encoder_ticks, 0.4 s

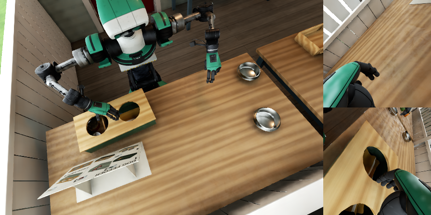R joints 114 85 -84 119 112 -71 -54, 469 -275 935, 26 -14 -96, 15 98 -10, 91, tips 15 -6 124, 21 99 125, 4 100 126, -12 100 121, -27 96 106. L joints 116 101 -82 128 92 -71 14, 442 348 947, -1 0 -100, -97 25 1, 77, tips 15 0 124, 24 -93 125, 6 -93 125, -10 -40 66, -21 -39 60. Torso joints 143. Base. Camera 914 -32 1733, -43 6 -90, 34 93 -10
3342,3017,1097,3398,3322,1241,1436,91,15,-6,124,21,99,125,4,100,126,-12,100,121,-27,96,106,3372,3197,1114,3508,3090,1245,2211,77,15,0,124,24,-93,125,6,-93,125,-10,-40,66,-21,-39,60,143,0,0,2048

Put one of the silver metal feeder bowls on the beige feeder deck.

3349,3041,1105,3398,3274,1246,1616,91,15,-6,124,21,99,125,4,100,126,-12,100,121,-27,100,104,3402,3257,1046,3356,3144,1268,1990,78,15,0,124,24,-93,125,6,-93,125,-10,-40,66,-21,-39,59,144,0,0,2048
